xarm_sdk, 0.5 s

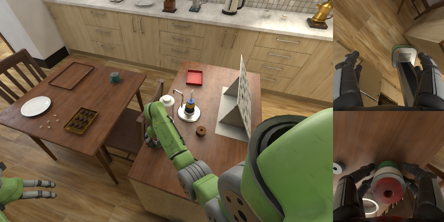R 511 -202 19, 0 0 -100, 28 96 0, 58, tips 18 -37 146, 18 37 147, -18 37 146, -18 -37 146. L 416 308 201, 0 0 -100, 0 -100 0, 126, tips 18 74 147, 18 -74 147, -18 -74 147, -18 74 147. Base. Head -28 50. Camera 101 -36 799, 57 -30 -77, -47 -88 0
right.set_servo_cartesian([511.1, -201.9, 19.2, -179.9, -0.2, 164.0])
right.set_gripper_position(390)
right.move_thumb(18.4, -36.8, 146.2)
right.move_index(18.4, 37.1, 146.8)
right.move_middle(-18.4, 36.7, 146.3)
right.move_ring(-18.4, -37.1, 146.2)
left.set_servo_cartesian([415.9, 307.6, 201.3, -180.0, 0.0, 0.0])
left.set_gripper_position(850)
left.move_thumb(18.4, 74.0, 146.6)
left.move_index(18.4, -74.1, 146.5)
left.move_middle(-18.4, -74.1, 146.5)
left.move_ring(-18.4, 74.1, 146.5)
base.move(0.0, 0.0, 0.0)
head.move(-28.0, 49.9)

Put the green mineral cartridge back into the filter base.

right.set_servo_cartesian([512.3, -202.3, 19.3, -179.9, -0.1, 164.0])
right.set_gripper_position(320)
right.move_thumb(18.3, -31.8, 146.2)
right.move_index(18.4, 31.4, 145.8)
right.move_middle(-18.4, 31.7, 146.3)
right.move_ring(-18.4, -32.1, 146.2)
left.set_servo_cartesian([416.1, 307.5, 201.3, -180.0, 0.0, 0.0])
base.move(0.1, 0.0, 0.0)
head.move(-27.9, 49.9)
